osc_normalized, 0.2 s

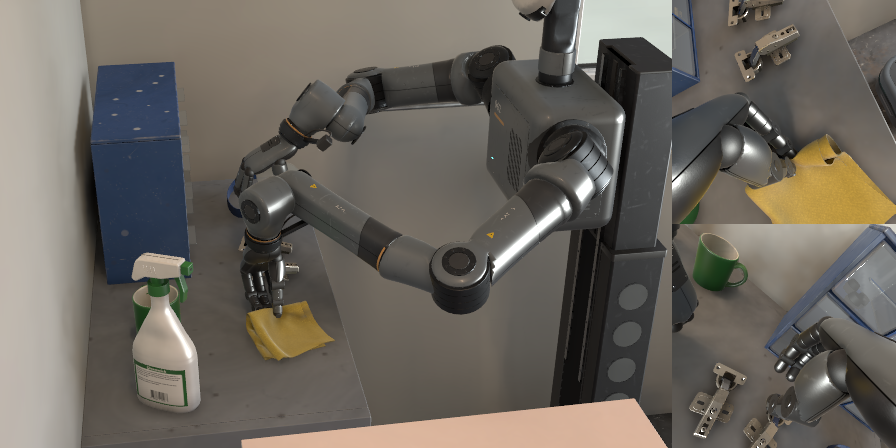R 584 -60 139, 3 0 -100, 100 4 3, 26, tips 17 25 123, 25 68 124, 6 68 125, -14 68 121. L 586 142 32, -13 41 -90, -26 86 43, 0, tips 15 -38 124, 24 -52 125, 6 -52 126, -13 -48 121. Camera 739 1724 1054, -14 -87 -47, -99 16 0

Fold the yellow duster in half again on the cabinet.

[0.000, 0.000, 0.000, 0.000, 0.000, 0.000, 0.44, 0.000, 0.000, 0.000, 0.000, 0.000, 0.000, 0.000, 0.000, 0.000, 0.000, 0.000, 0.000, 0.002, -0.007, -0.006, 0.000, 0.000, 0.000, 1.00, 0.000, 0.000, 0.000, 0.000, 0.000, 0.000, 0.000, 0.000, 0.000, 0.000, 0.000, 0.000]
